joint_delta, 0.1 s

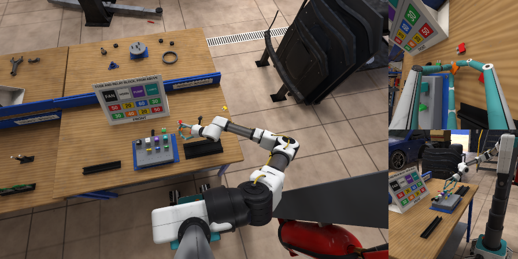R joints 44 50 -73 103 -129 28 7, 536 -17 41, 50 58 -65, -42 -49 -76, 19, tips 0 -10 196, 19 4 198, -18 4 198. Torso joints 493. Base. Camera 35 -20 1135, 40 -7 -91, -18 -98 0

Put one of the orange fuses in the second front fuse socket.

R507507508518506517505485t500500500i485498496m514498496
